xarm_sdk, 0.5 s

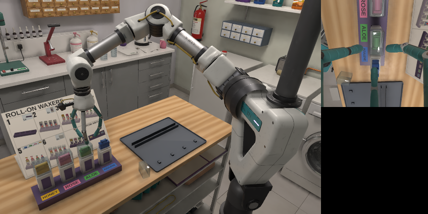R 569 -281 212, 0 0 -100, 6 -100 0, 51, tips 0 -32 199, 28 16 199, -28 16 200. Base. Camera 395 517 811, -13 -86 -49, -99 11 6
arm.set_servo_cartesian([569.5, -280.9, 212.0, -179.9, -0.1, 3.3])
arm.set_gripper_position(248)
arm.move_thumb(0.0, -32.0, 199.5)
arm.move_index(27.7, 15.8, 199.1)
arm.move_middle(-27.7, 15.7, 199.7)
base.move(0.0, 0.0, 0.0)

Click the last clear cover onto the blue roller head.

arm.set_servo_cartesian([507.5, -278.3, 229.8, -179.9, 0.1, 22.9])
arm.set_gripper_position(249)
arm.move_thumb(0.0, -32.1, 199.5)
arm.move_index(27.2, 15.8, 199.1)
arm.move_middle(-28.0, 15.8, 199.7)
base.move(-0.2, 0.0, 0.0)
